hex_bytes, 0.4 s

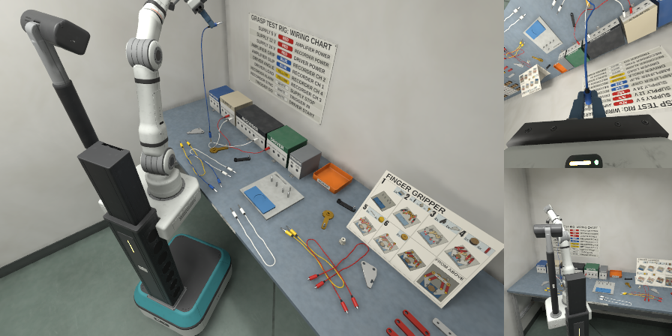R -168 349 1266, 58 81 4, -16 7 99, 13. Base. Camera 1015, 0 68 73, 100 -1 0

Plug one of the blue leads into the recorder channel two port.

9E8D5D65445D73D83CFEE800800800
